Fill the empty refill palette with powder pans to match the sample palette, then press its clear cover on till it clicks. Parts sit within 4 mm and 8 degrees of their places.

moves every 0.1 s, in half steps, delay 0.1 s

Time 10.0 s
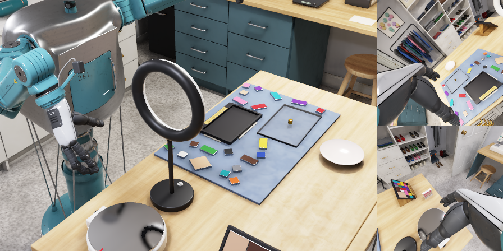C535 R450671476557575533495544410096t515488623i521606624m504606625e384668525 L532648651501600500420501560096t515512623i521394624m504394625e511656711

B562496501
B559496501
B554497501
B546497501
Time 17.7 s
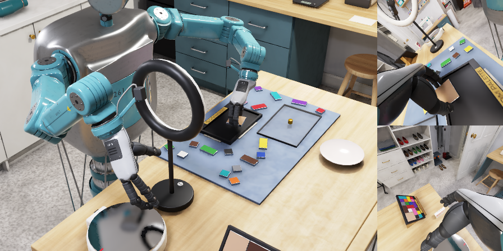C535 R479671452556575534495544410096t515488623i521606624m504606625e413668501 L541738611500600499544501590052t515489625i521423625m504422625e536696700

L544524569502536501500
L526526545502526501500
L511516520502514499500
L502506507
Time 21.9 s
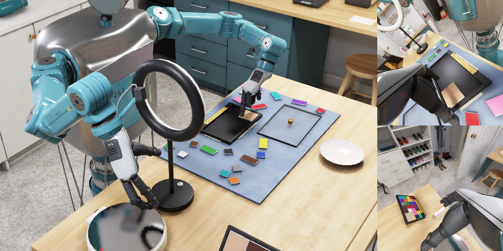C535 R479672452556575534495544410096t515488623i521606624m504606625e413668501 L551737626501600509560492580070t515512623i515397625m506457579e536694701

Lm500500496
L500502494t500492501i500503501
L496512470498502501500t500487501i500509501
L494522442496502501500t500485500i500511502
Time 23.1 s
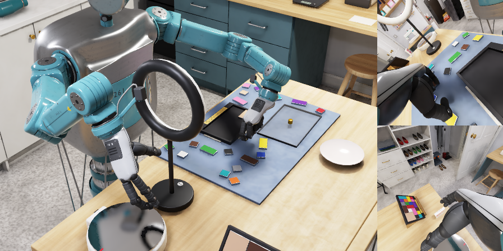C535 R479671452556576534495544410096t515488623i521606624m504606625e413668501 L547741578500600503562498579025t516481607i517427608m506456574e540700659

L492516408494502500500t500497499i500502499m500500499
L495526434t500499500i500502500m500500501
L498522464t500501500i500501500m500500499
L500512487t500499500i500502500m500500498
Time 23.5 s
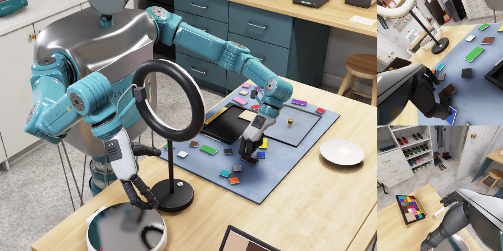C535 R479672452556576534495544410096t515488623i521606624m504606625e413668501 L546745564499600501563500578022t516479606i517428607m506457574e537700646

Lt500501500i500500501m500499500
Lt500497500i500502500m500500499
Lt500499500i500499500m500500502
hold
Li500499500m500500501
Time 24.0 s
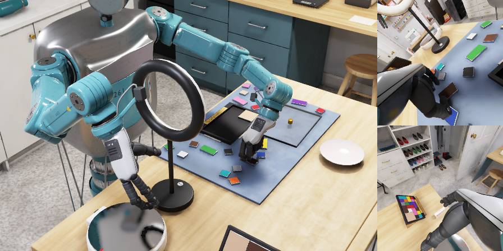C535 R479672452556575534495544410096t515488623i521606624m504606625e413668501 L546746563500600500563500578020t516478606i517428607m506456574e536700644

L500508500
L500520500
L499524502
L498518501
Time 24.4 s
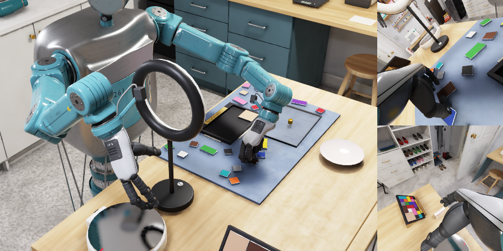C535 R479672452556575534495544410096t515488623i521606624m504606625e413668501 L546749564499600500563500578020t516478606i517428607m506456574e535702644

L499512502t501495500i501505500
L499508502
hold
L500502500i500505500
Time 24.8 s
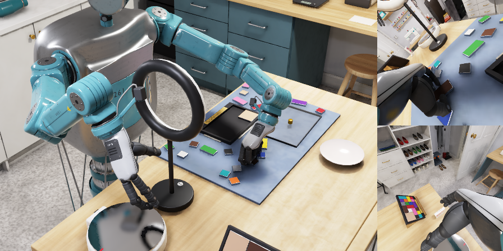C535 R479672452556575534495544410096t515488623i521606624m504606625e413668501 L546751564500600500562500578014t517473606i518433607m506456574e535703645

Lt500499500i500505500
Lt500499500
Lt500501499i500501499
Lt500498499i500502499m500500498
L500492500t500496498i501504498m500500497
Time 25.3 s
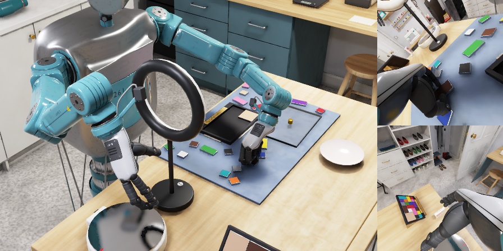C535 R479672452556575534495544410096t515488623i521606624m504606625e413668501 L546751564500600500562500578013t517474606i518435608m506456574e535703645

L501478504500506500500m500500497
L499458516501524502500t500494498i501507498m500500497
L500450534503542503500m500500497
L501462552505556504500i501507497m500500497
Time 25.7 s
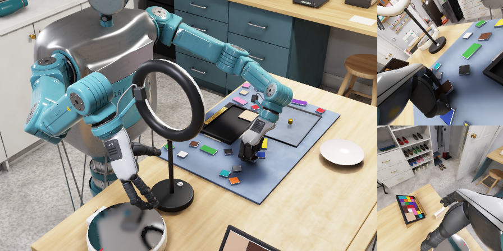C535 R479671452556575534495544410096t515488623i521606624m504606625e413668501 L546745566499600501571500570012t517473607i518435608m506456570e536699643

L501482567507562504500m500500497e503472488
L499494575509564505500
L496500578509564505500m500500497
L496502578510564503500
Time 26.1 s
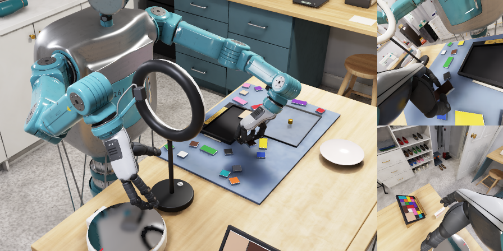C535 R479671452556575534495544410096t515488623i521606624m504606625e413668501 L546741580498600506594500533012t517473607i517435608m506456567e537695643

L500504577510566501500m500500497e507488511
L501502575511566499500e512474516
L497500574511566499500e516466524
L494502575511564499500m500499498e516464532
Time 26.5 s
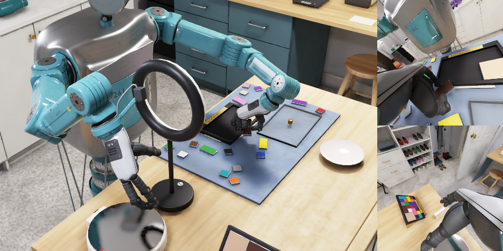C535 R479671452556575534495544410096t515488623i521606624m504606625e413668501 L545742596502599513599499487012t517473607i517435608m506456564e539691647

L495508574509562498500e517460534
L496518563509558498500e511462526
L496524549507550498500e507472512
L496518526504530499500e503480505
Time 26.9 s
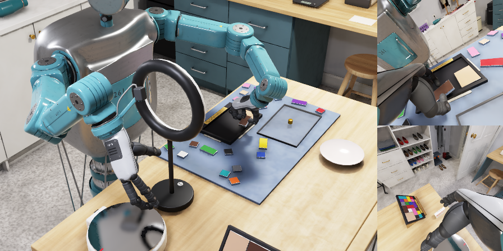C535 R479671452556575534495544410096t515488623i521606624m504606625e413668501 L545744609509598515586500450013t517473607i517435608m506455562e541685652

L499508510e501488498
hold
L500500500
hold
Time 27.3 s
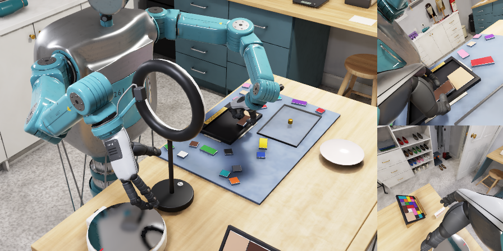C535 R479672452556575534495544410096t515488623i521606624m504606625e413668501 L544746613512598516579500439013t517473607i517435608m506455562e542682652

hold
L500502500
L500508500497500503500
L500516500494500507500e501500502
L504516501e500496500
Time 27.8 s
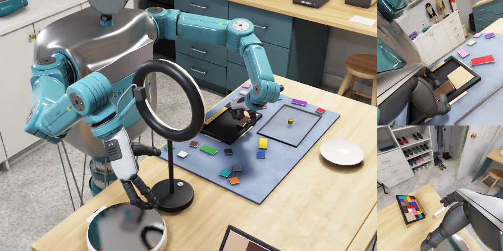C535 R479672452556575534495544410096t515488623i521606624m504606625e413668501 L544747612510598515579501439013t517473607i517435608m506455562e542683652

L510510503t500496498i501505498e501494498
L508504502t500499499i500502499e501496498
Lt500501500i500499500
L504502499t500502500
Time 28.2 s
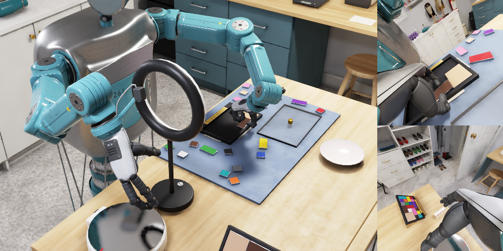C535 R479671452556575534495544410096t515488623i521606624m504606625e413668501 L545749613509599513579501439013t517472606i517434608m506455562e542682652

L502502499t500503501i500498500
hold
Li500499500
Lt500501500i500499500
Lt500495499i500501499m500501512
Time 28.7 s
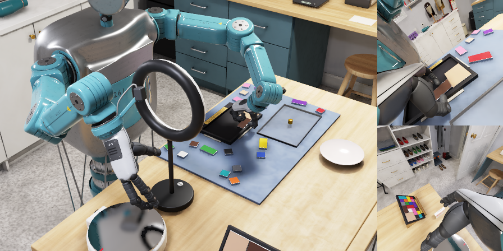C535 R479671452556575534495544410096t515488623i521606624m504606625e413668501 L546749613509599513579501439016t517475607i517432608m506455562e542682652

L499500502
Lt500495500
hold
L498498499t500501499i500502499
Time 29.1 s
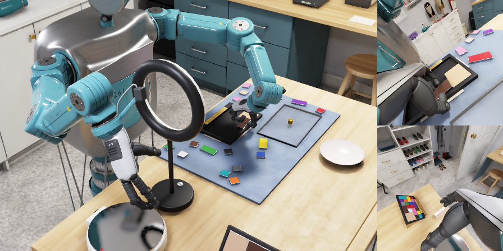C535 R479671452556575534495544410096t515488623i521606624m504606625e413668501 L545749613509599513579501439011t517471607i517432608m506456574e542682652

L497498497t500499499i500504499m500500498
L497500495t500497498i501506498m500500497
L497502495m500500497
L497502495t501495498i501506498m500500497
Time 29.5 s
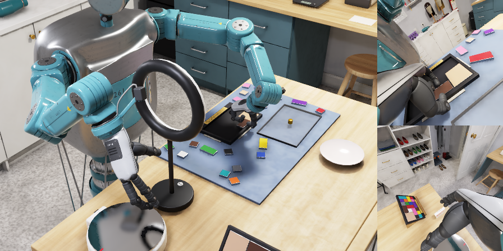C535 R479671452556575534495544410096t515488623i521606624m504606625e413668501 L545749612509599513579501439012t517472606i517434607m506456571e542682652

Lm500500497
Lt500497499i500503499m500500499
Lt499500500i500500499m500500502
Lt500501500i500499500
Lt500502500i500498500
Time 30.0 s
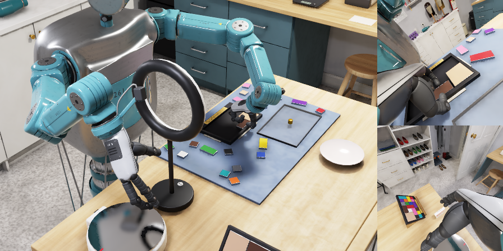C535 R479671452556575534495544410096t515488623i521606624m504606625e413668501 L545749612509599513579501439012t517472606i517433607m506456571e542682651

hold
Lt500502500i500499500m500500501
Lm500500502
hold
L500502500t500501500
Lm500500501
